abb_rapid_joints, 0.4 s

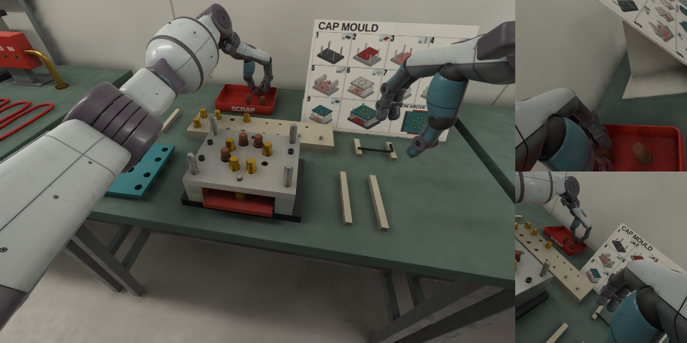R joints 134 71 -77 138 -110 79 -120, 605 -219 193, 12 2 -99, 98 15 12, 70, tips 22 13 153, 33 103 155, 9 103 154. L joints 114 9 -45 33 76 -68 -45, 1063 46 47, 7 -10 -99, -55 83 -12, 8, tips 21 -41 153, 34 -71 155, 9 -67 154. Torso joints 280. Base. Camera 260 5 412, 71 4 -70, 6 -100 0
T_ROB_R: MoveAbsJ [134.5,70.9,-77.4,138.3,-110.5,79.0,-119.5], vmax, fine, tool0;
T_ROB_R: g_MoveTo 70.0;
T_ROB_R: Set_thumb [21.5,13.0,153.2];
T_ROB_R: Set_index [33.3,103.4,154.6];
T_ROB_R: Set_middle [9.3,103.3,154.2];
T_ROB_L: MoveAbsJ [114.2,9.0,-44.8,32.8,76.5,-68.2,-44.9], vmax, fine, tool0;
T_ROB_L: g_MoveTo 7.6;
T_ROB_L: Set_thumb [21.1,-41.2,152.8];
T_ROB_L: Set_index [33.6,-71.5,154.6];
T_ROB_L: Set_middle [9.3,-67.0,153.6];
Set_torso [280.1];
Set_base [0.0,0.0,0.0];

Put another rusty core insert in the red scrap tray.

T_ROB_R: g_MoveTo 70.5;
T_ROB_R: Set_thumb [21.6,12.6,153.2];
T_ROB_R: Set_index [33.3,103.6,154.6];
T_ROB_R: Set_middle [9.3,103.5,154.2];
T_ROB_L: MoveAbsJ [113.9,8.9,-44.8,32.8,76.4,-67.9,-45.0], vmax, fine, tool0;
T_ROB_L: g_MoveTo 0.0;
T_ROB_L: Set_thumb [21.1,-44.2,151.8];
T_ROB_L: Set_index [33.6,-69.5,153.6];
T_ROB_L: Set_middle [9.3,-66.0,152.6];
Set_base [0.0,0.1,0.0];
